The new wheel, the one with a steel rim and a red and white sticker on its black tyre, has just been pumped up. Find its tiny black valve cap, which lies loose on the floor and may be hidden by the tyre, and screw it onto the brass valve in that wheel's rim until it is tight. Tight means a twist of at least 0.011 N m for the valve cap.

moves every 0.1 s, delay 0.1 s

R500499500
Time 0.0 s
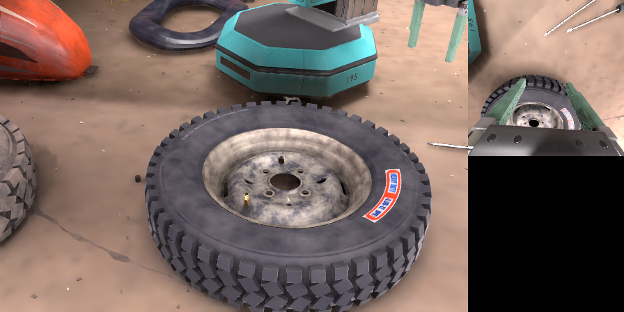C534 R602606503500600500561500421080e586485535

R493500499500498500500
R483502496500494500500
R475503494500492500500
R472504493500491500500
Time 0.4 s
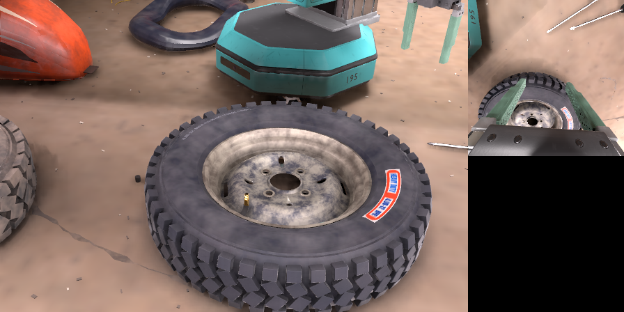C534 R595607501500600500567500425080e581485532

R469504492500489500500
R465503492500488500500
R463504492499488500500
R462505491499488500500
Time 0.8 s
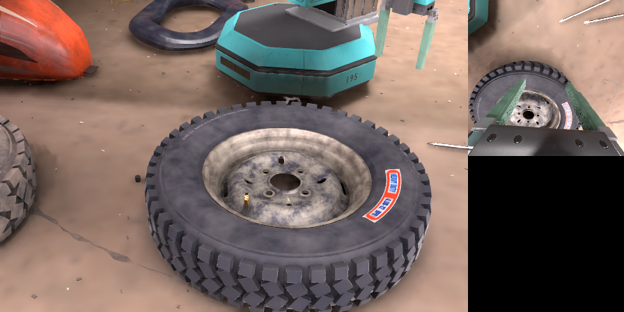C534 R581609498501600500578499438080e568486527

R460505490500487501500
R458504489500487501500
R457505490500486500500
R457506492499486500500
